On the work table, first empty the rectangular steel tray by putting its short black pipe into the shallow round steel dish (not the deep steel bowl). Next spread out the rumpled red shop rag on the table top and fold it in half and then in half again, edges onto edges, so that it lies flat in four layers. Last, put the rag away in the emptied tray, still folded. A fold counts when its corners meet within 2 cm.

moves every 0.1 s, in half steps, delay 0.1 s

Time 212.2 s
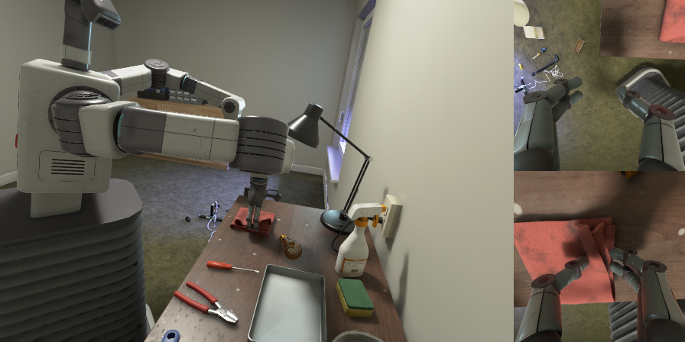C520 R506627461500600498479499402028t500477645i512522647m488522646e500533374 L478596533507600499479500402049t500533645i512468646m488468646e387514563

R499496506498500500500t500505500i500495500m500495500
R499498504t500505500i500495500m500495500
R499498504t500505500i500495500m500495500
R499496504498500502500t500505500i500495500m500495500
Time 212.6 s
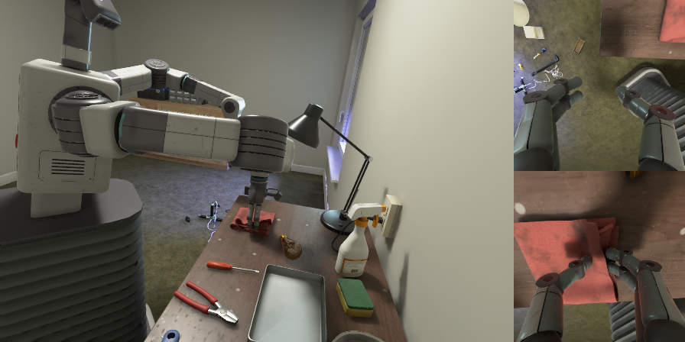C520 R507627462500600498479498402018t500482645i512517647m488517647e500533376 L478596533507600499479500402049t500533645i512468646m488468646e387514563

R499496506t500505500i500495500m500495500
R499496506t500505500i500495500m500495500
R499498506t500505500i500495500m500495500
R501496506t500505500i500494500m500495500
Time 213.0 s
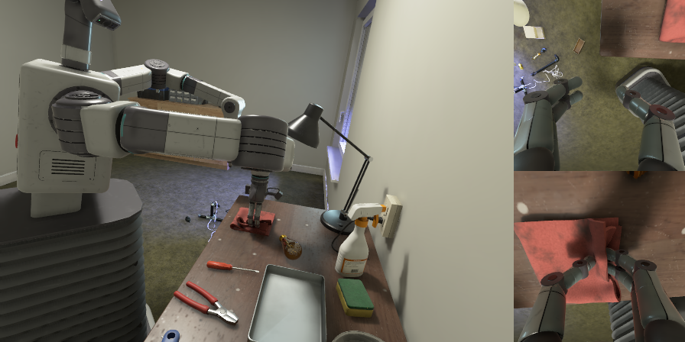C520 R507626463500600496479496402007t500487646i512511647m488512647e500533377 L478596533507600499479500402049t500533645i512468646m488468646e387514563

R499496506498500500500t500506500i500494500m500495500
R499496504t500506499i500493499m500494499
R499498506t500507499i500492499m500493499
R499498506t500503499i500491499m500493499
